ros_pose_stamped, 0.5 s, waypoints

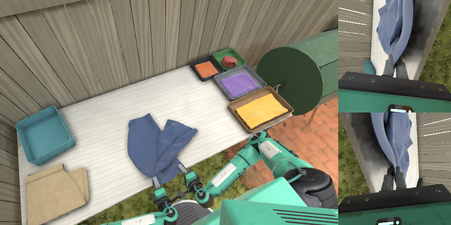R 384 -80 79, 90 7 -43, 43 0 90, 7. L 383 69 79, 90 -7 -42, -42 0 -91, 7. Base. Camera 180 113 1067, 47 -25 -85, -44 -90 2
right_pose: {position: {x: 0.3838, y: -0.0797, z: 0.0785}, orientation: {x: 0.585, y: 0.610, z: 0.399, w: 0.357}}
right_gripper: {position: 0.0069}
left_pose: {position: {x: 0.3834, y: 0.0691, z: 0.0789}, orientation: {x: -0.583, y: 0.609, z: -0.400, w: 0.359}}
left_gripper: {position: 0.0071}
base: {forward: 0.0000, left: 0.0000, turn_left: 0.000}

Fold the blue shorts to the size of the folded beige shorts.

right_pose: {position: {x: 0.4001, y: -0.0806, z: 0.1678}, orientation: {x: 0.641, y: 0.660, z: 0.300, w: 0.254}}
right_gripper: {position: 0.0072}
left_pose: {position: {x: 0.3996, y: 0.0686, z: 0.1661}, orientation: {x: -0.640, y: 0.660, z: -0.301, w: 0.253}}
left_gripper: {position: 0.0076}
base: {forward: -0.0002, left: 0.0002, turn_left: 0.000}
